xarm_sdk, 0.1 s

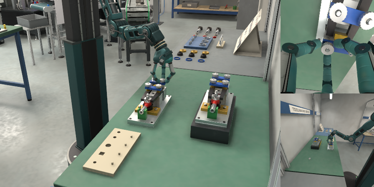R 583 -33 127, 1 0 -100, -99 -14 -1, 31, tips 0 -23 152, 21 12 152, -21 12 152. Base. Camera 1481 -1060 699, -65 63 -43, 70 71 -2
arm.set_servo_cartesian([583.0, -32.8, 126.8, -179.6, 0.1, -81.9])
arm.set_gripper_position(177)
arm.move_thumb(0.0, -23.3, 151.8)
arm.move_index(20.6, 11.9, 152.1)
arm.move_middle(-20.7, 12.0, 152.1)
base.move(0.0, 0.0, 0.0)

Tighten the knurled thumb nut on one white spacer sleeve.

arm.set_servo_cartesian([585.2, -32.1, 129.7, -180.1, -0.1, -68.9])
arm.set_gripper_position(189)
arm.move_thumb(0.0, -24.2, 151.8)
arm.move_index(20.9, 11.9, 152.1)
arm.move_middle(-21.6, 12.3, 152.1)
